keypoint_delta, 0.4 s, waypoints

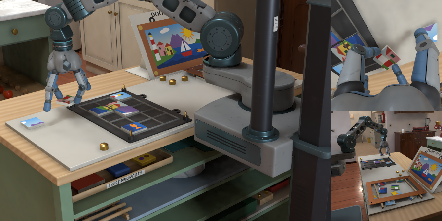R -321 622 1625, 1 100 1, -86 0 51, 51, tips 0 -35 157, 98 0 155, 0 34 157, -101 0 155. Base. Camera 1493, -1 38 92, 100 2 0

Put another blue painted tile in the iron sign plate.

R552497538508494555519502469t500505498i499500500m500492498r502500501 B500500500
